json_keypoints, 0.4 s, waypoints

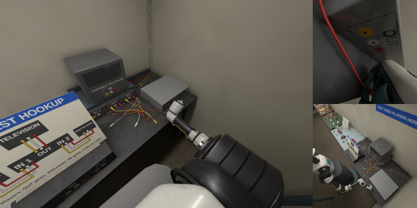R 380 -569 0, -26 -48 -84, 88 -47 0, 0, tips 17 38 105, 20 52 106, 7 45 63, -11 42 56, -22 42 51. Base. Head -38 45. Camera 66 -54 670, 54 -43 -73, -62 -79 1
{"arm": {"points": [411.1, -511.1, 100.0, 371.4, -564.4, -0.4, 389.0, -573.9, -0.4], "thumb": [16.7, 38.4, 104.6], "index": [19.7, 51.7, 106.0], "middle": [6.8, 44.7, 62.7], "ring": [-10.5, 42.2, 56.2], "little": [-21.9, 41.5, 51.3]}, "base": [0.0, 0.0, 0.000], "head": [-0.667, 0.790]}

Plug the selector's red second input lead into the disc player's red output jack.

{"arm": {"points": [410.4, -512.1, 99.1, 369.5, -565.1, -1.0, 387.5, -575.1, -1.0], "thumb": [18.8, 48.8, 99.4], "index": [21.0, 43.5, 101.9], "middle": [6.8, 44.7, 63.1], "ring": [-10.3, 42.1, 56.3], "little": [-21.4, 41.5, 51.3]}, "base": [-0.2, 0.0, 0.000]}
